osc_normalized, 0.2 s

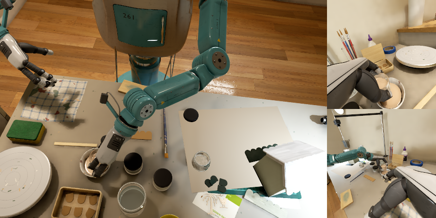R 452 -237 937, -31 67 -68, 93 37 -6, 96, tips 15 -12 123, 21 106 124, 4 106 125. L 689 -57 824, 2 -48 -88, -99 9 -7, 38, tips 15 -18 124, 22 -67 125, 4 -75 126. Camera 926 113 1485, -55 1 -83, -9 99 8

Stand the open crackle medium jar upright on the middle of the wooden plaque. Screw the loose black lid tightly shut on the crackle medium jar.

[0.000, 0.000, 0.000, 0.000, 0.000, 0.000, -1.00, 0.000, 0.000, 0.000, 0.000, 0.000, 0.000, 0.000, 0.000, 0.000, 0.002, 0.009, -0.001, 0.190, -0.011, -0.001, 0.51, 0.000, 0.000, 0.000, 0.000, 0.000, 0.000, 0.000, 0.000, 0.000]
